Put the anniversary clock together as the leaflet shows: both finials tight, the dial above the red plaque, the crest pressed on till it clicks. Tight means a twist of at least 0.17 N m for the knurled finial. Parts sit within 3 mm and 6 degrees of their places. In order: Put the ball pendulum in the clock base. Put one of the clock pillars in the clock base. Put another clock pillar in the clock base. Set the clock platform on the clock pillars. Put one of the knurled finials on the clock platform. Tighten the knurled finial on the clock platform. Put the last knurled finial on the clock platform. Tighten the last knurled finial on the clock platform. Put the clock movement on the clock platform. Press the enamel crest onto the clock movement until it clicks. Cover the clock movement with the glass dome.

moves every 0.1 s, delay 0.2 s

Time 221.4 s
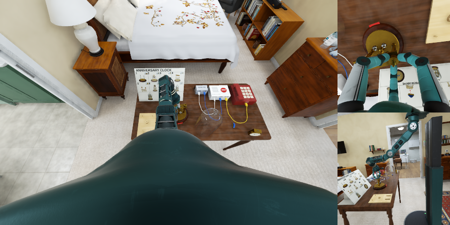C563 R503688363500600500416500554023t500479652i517510652m483510652e491618308 E497562

R501500499500443500500
R501501499500443499500i502501500m499501500
R501501499500444499500t500499500i502501500m499501500
R501500499500444500500
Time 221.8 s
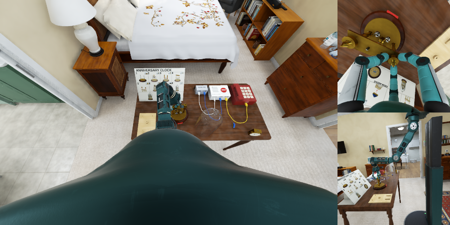C563 R503688363499600500402499478027t500478652i518511652m481511652e491629294 E497562

R501500500501444501500
R501500501501447500500
R501500501501466500500
R500500500501486500500
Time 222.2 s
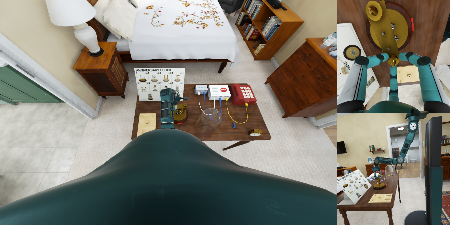C563 R503688363500600499447500415030t500477652i520512652m480511652e494636283 E497562

hold
hold
R500499500499502500500t500502500i498499500m501499500
R500500500499503500500t500504500i496498500m503498500
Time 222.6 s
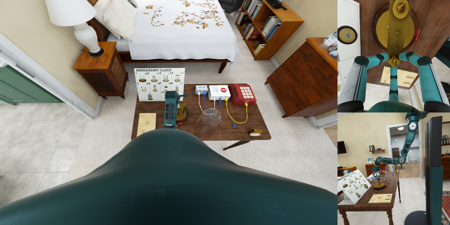C563 R503688363501600501475501403030t500477652i520512652m480511652e495637280 E497562

R500500500500504500500t500504500
R500500500500508500500t500504500i496498500m503498500
R500500499500524500500t500504500i496497500m503498500
R499500499500543500500t500501500i499499499m501500500
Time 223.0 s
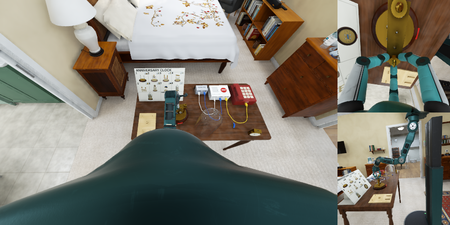C563 R503688363501600500472500404024t500480652i518510653m482510652e495637281 E497562

R499500499500553500500t500503498i495497497m504497498
R500500500500556500500t500507496i491495495m508495495
R500500500500556500500t500509496i489494495m510494495
R500499501500556500500
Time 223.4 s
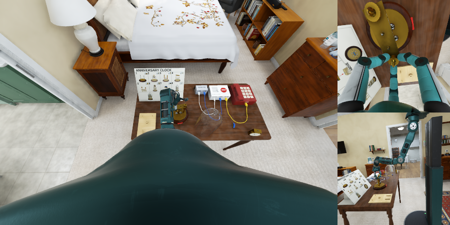C563 R503688363500600500429500429022t500480653i516509652m483510652e493635285 E497562

R500499501500556500500
R499499501499556500500
R499499501499556500500
R500499501500552500500
